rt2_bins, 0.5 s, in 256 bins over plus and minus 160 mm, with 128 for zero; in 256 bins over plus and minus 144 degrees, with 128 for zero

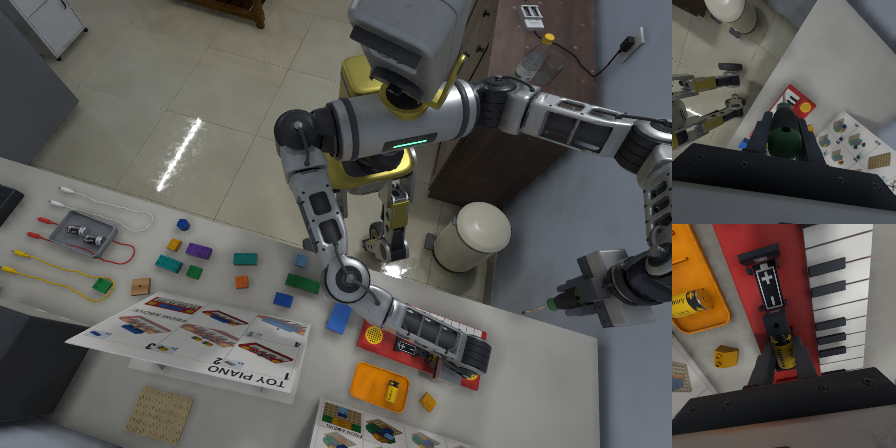R 531 6 45, 0 0 -100, -82 57 0, 24. L 487 177 352, 0 0 -100, 98 -18 0, 33. Base. Camera 477 -294 937, -37 16 -92, 27 96 6

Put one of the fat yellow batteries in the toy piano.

0 128 128 128 128 128 128 162 128 128 128 128 128 128 203 128 128 128
